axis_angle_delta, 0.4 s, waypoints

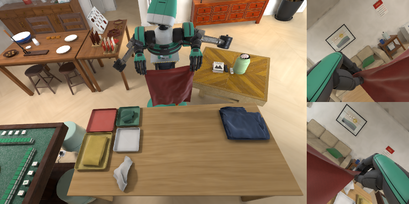R 497 -148 437, 55 8 -83, 82 12 56, 0, tips 14 53 122, 21 65 125, 4 65 125, -12 63 121, -27 65 109. L 507 171 446, 55 -8 -83, -82 11 -56, 0, tips 15 -40 125, 23 -51 126, 4 -50 126, -13 -47 121, -28 -49 109. Base. Camera 1278 -17 1108, -61 -8 -79, -1 100 -9

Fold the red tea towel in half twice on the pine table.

right position: -3.0 0.1 -1.6; rotation: -0.19 0.97 0.18 9.9; thumb: 0.1 0.3 -0.1; index: 0.0 -0.3 0.0; ring: 0.0 -0.1 0.0; little: 0.0 0.0 0.0
left position: -2.9 0.3 -1.6; rotation: 0.19 0.96 -0.18 10.1; gripper: 0.0; thumb: 0.2 -2.1 -0.8; index: -0.3 1.3 -0.5; middle: 0.1 0.6 -0.4; little: 0.0 -0.1 0.0
